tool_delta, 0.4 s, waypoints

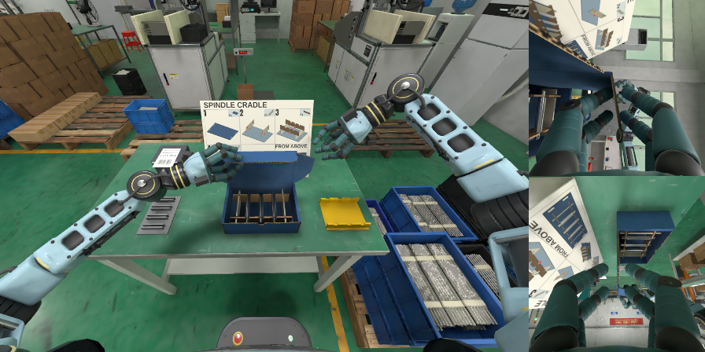R 168 325 412, -71 71 -1, 2 0 -100, 21, tips 19 -19 131, 19 19 131, -19 19 131, -19 -19 131. L -78 323 369, 87 1 49, -1 -100 4, 9, tips 19 14 131, 19 -11 130, -19 -13 131, -19 11 130. Base. Head 0 47. Camera 551, 0 73 68, 100 0 0

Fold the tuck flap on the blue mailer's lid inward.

R500500500500500500499t500500500i500500500m500500500r500501500 L503513486519499465499i500502499m500500500r500498500 B500500500
